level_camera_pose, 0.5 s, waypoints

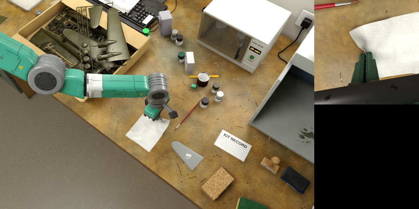R 13 1035 514, 1 100 0, -54 0 -84, 2. Camera 1048, 1 88 48, 100 -1 0
R503759379501600500446500416002

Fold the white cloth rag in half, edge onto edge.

R501751376502600503446504416000
